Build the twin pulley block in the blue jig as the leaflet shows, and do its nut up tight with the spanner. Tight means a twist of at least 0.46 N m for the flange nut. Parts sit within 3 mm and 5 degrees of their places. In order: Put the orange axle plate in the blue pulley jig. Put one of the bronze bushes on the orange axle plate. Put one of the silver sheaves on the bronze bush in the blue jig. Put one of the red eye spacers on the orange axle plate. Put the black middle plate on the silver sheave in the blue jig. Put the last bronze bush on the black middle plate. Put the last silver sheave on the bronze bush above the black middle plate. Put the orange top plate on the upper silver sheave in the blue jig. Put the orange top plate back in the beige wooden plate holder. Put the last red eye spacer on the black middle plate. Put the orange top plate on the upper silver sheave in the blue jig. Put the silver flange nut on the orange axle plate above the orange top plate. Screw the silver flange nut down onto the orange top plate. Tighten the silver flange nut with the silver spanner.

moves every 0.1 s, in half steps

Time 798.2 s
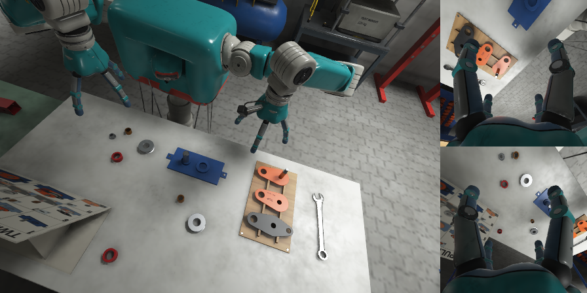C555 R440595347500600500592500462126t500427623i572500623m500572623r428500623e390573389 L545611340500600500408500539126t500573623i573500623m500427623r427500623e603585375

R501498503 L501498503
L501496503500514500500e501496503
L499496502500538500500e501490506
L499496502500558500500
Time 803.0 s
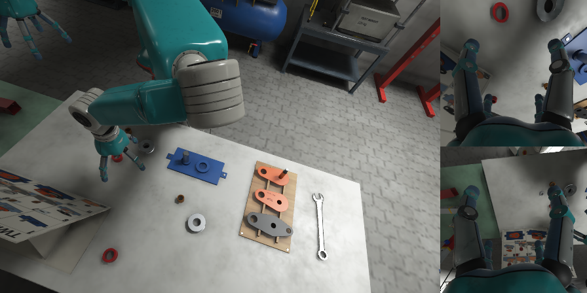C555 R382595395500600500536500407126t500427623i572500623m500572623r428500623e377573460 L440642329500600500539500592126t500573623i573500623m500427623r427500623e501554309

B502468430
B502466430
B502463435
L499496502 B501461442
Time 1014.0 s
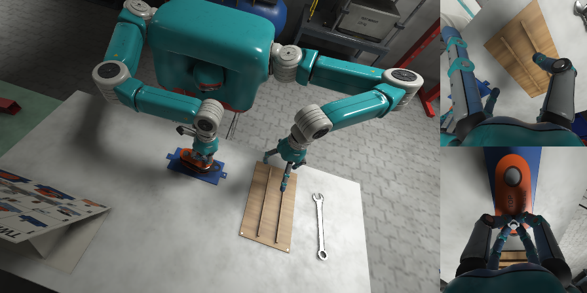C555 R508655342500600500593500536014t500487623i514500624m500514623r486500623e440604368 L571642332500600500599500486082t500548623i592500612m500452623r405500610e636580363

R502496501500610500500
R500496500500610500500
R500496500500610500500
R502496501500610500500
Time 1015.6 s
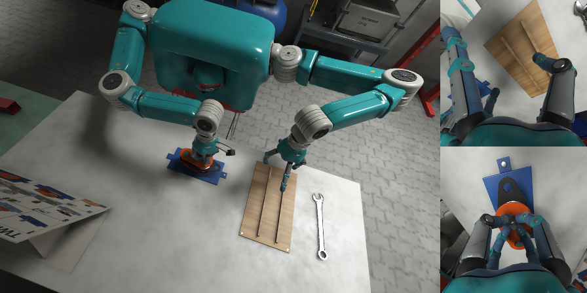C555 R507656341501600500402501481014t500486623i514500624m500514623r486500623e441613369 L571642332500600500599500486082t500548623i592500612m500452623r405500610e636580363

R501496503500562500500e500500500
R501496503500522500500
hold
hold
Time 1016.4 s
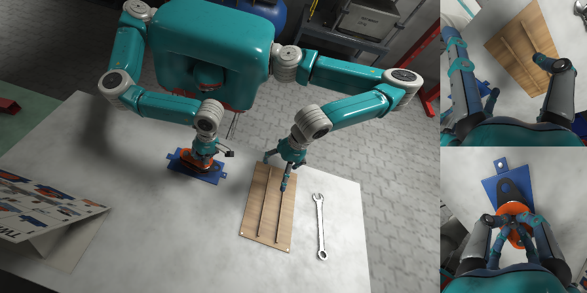C555 R507655341500600500405500470018t500485623i515500625m500516624r484500624e441612369 L571642332500600500599500486082t500548623i592500612m500452623r405500610e636580363

R501498503500390500500t500497499i503500499m500503499r497500499
R502498501500386500500t500496499i504500499m500503499r496500499
R500496500500386500500t500494500i507500499m500505499r494500500
R500496500500386500500
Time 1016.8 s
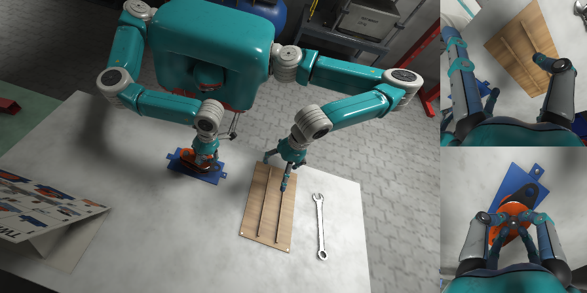C555 R508655341500600500460500408027t500480623i520500623m500520623r480500623e441610369 L571642332500600500599500486082t500548623i592500612m500452623r405500610e636580363

R499496502500388500500i504500500m500503500
R499496502500388500500t500499500i501500500r499500500e497482498
R502496501500386500500
R500496500500386500500
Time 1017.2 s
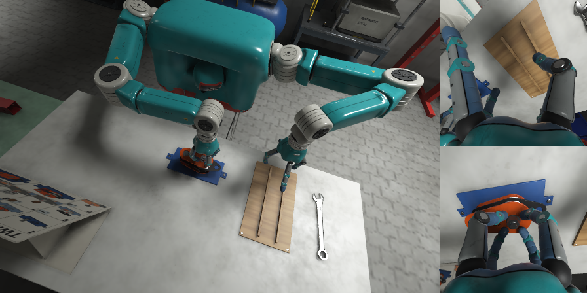C555 R508656341500600500543500410031t500478623i522500623m500522623r478500623e440606368 L571642332500600500599500486082t500548623i592500612m500452623r405500610e636580363

R499498502500386500500
R499496502500388500500
R502496501500388500500
R502496501498386499500
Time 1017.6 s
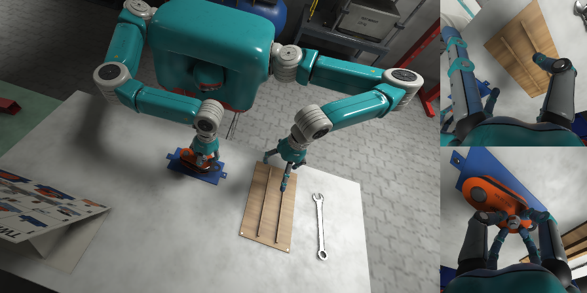C555 R508655342500600500596500474031t500478623i522500623m500522623r478500623e440605368 L571642332500600500599500486082t500548623i592500612m500452623r405500610e636580363

R502496501498386499500
R499496502499386502500e498488499
R499496502499386502500
R502496501500388500500
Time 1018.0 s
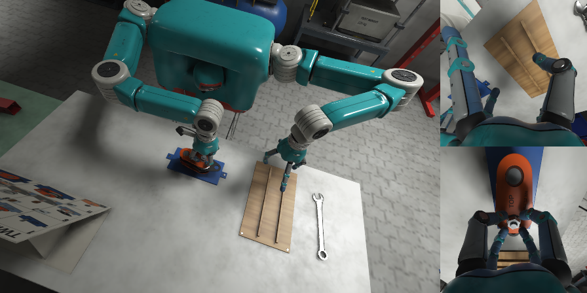C555 R508655342500600500583500556031t500478623i522500623m500522623r478500623e440603368 L571642332500600500599500486082t500548623i592500612m500452623r405500610e636580363

R502496501500388500500
R501498503500386500500
R499498502500386500500
R499496502499386502500e501486498
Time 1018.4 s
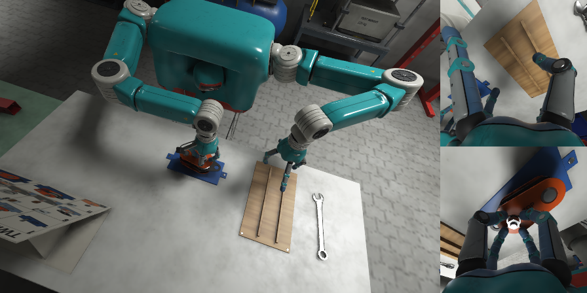C555 R507656342500600500512500599031t500478623i522500623m500522623r478500623e440603368 L571642332500600500599500486082t500548623i592500612m500452623r405500610e636580363

R499496502499388502500
R502496501500388500500
R502496501500386500500
R499496502500394500500
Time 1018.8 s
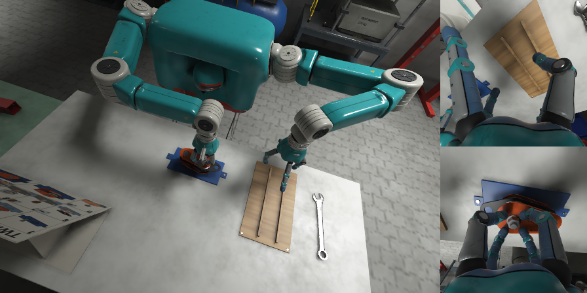C555 R507655342500600500441500581031t500478623i522500623m500522623r478500623e440601368 L571642332500600500599500486082t500548623i592500612m500452623r405500610e636580363

R499496502500434500500
hold
R502496501500496500500
hold
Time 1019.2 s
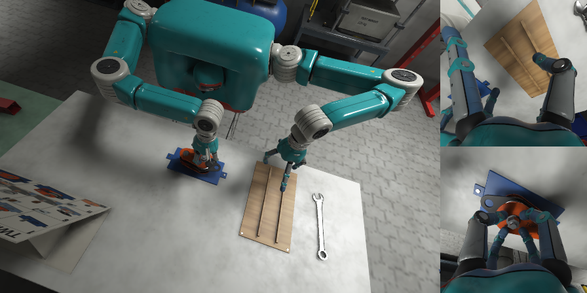C555 R507655342500600500420500560031t500478623i522500623m500522623r478500623e440601368 L571642332500600500599500486082t500548623i592500612m500452623r405500610e636580363

hold
R499496502500506500500t500504500i496500500m500496500r504500500
R502496501500514500500t500505500i495500500m500495500r505500500
R502498501500530500500i495500500m500495500r505500500
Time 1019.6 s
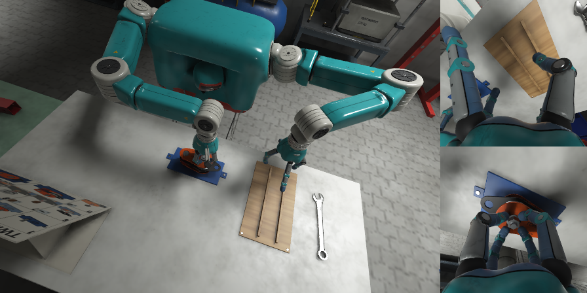C555 R507655342500600500425500566024t500482623i519500623m500519623r481500623e440601368 L571642332500600500599500486082t500548623i592500612m500452623r405500610e636580363

R502498501500548500500t500505500i495500500m500495500r505500500
R499496502500574500500t500505500i495500500m500495500r505500500e497500501
R499496502498596499500t500505500i495500500m500495500r505500500
R502498501500608500500t500501500i499500500m500494500r500500499
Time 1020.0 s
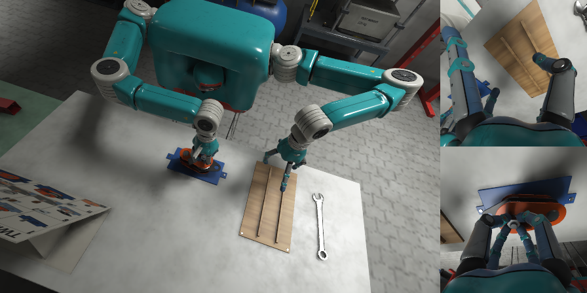C555 R507655342500600499476501597017t500485624i516500624m500516624r485500624e440602368 L571642332500600500599500486082t500548623i592500612m500452623r405500610e636580363

R502498501500610500500t500505497i492500496m500492496r508500496e506500499
R502498501500610500500t500510494i485500492m500485491r514500492
R502498501500610500500t500514492i480500488m500480487r519500490
R502496501500610500500t500510495i486500493m500485492r512500494
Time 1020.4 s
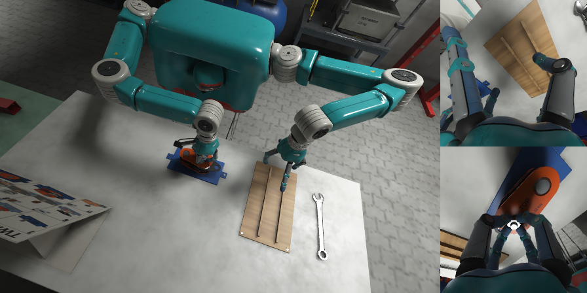C555 R507656342500600500556500583015t500486623i515500623m500514623r487500622e440602368 L571642332500600500599500486082t500548623i592500612m500452623r405500610e636580363

R502494501500610500500
R502494501500608500500t500510495i484500492m500484491r513500494
R502496501500608500500t500509495i486500493m500485492r512500494e500500500
R502496501500610500500t500511494i484500491m500484490r513500493
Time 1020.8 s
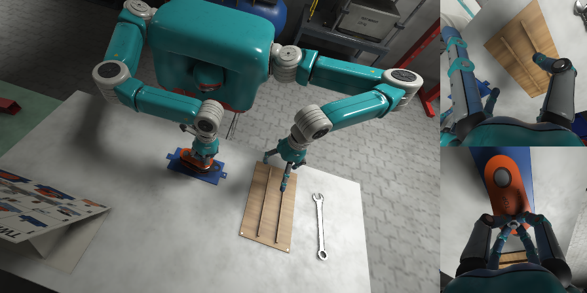C555 R508656342500600500599500515015t500486623i515500623m500514623r486500623e440604368 L571642332500600500599500486082t500548623i592500612m500452623r405500610e636581363

R502496501500610500500t500512493i483500490m500482489r515500491
R502496501500610500500t500514492i481500489m500480488r517500490
R502494501498610499500
R501494503498610499500r517500491
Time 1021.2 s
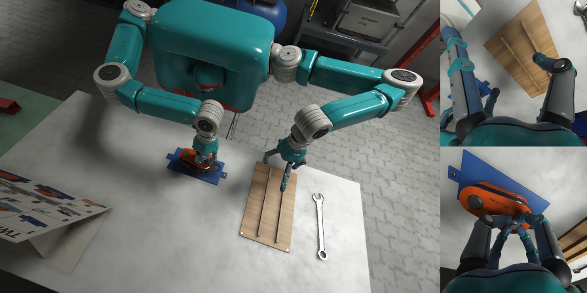C555 R508656342500600500578500437015t500486623i514500623m500514623r486500622e440606368 L571642332500600500599500486082t500548623i592500612m500452623r405500610e636581363

R502496501500610500500t500513493
R502496501500610500500t500511494i484500491m500483490r514500493e502502501
R502494501500608500500t500510495i486500493m500485492r512500494
R502494501500610500500t500512494i484500492m500483491r514500493
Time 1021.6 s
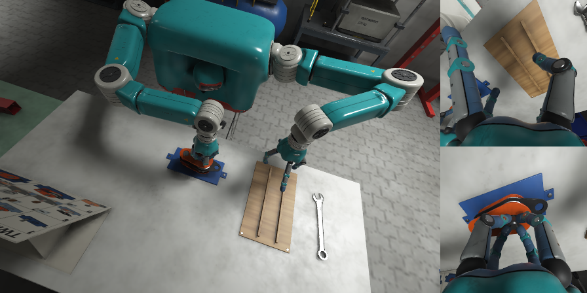C555 R508656341500600500506500400015t500486623i514500623m500514623r486500623e440607368 L571642332500600500599500486082t500548623i592500612m500452623r405500610e636580363

R502494501498610499500i483500491m500482490r515500492
R502496501498608499500t500514492i481500489m500480488r517500490
R502496501500610500500
R502496501500610500500e502508501
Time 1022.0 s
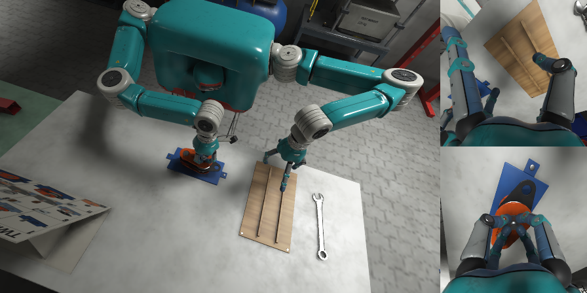C555 R507656341500600500430500428015t500486623i514500623m500514623r486500623e441610369 L571642332500600500599500486082t500548623i592500612m500452623r405500610e636580363

R500496500500610500500r517499491
R500496500500610500500
R502496501498602499500t500511494i484499491m501483490r514499493
R501496503498562499500t500509495i487499493m501485492r511499495
